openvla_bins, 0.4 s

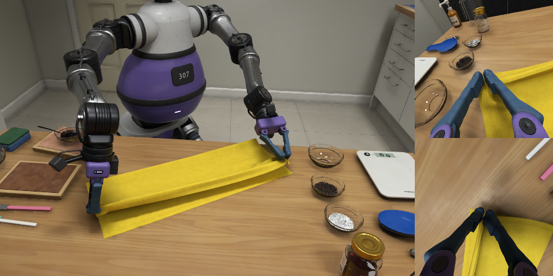R -261 157 764, -15 95 27, -38 -31 87, 2. L 220 48 958, 28 82 -50, -95 15 -28, 2. Camera 1356, 2 -85 -53

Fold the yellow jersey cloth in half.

131 123 127 118 131 124 14 126 125 124 128 128 128 12
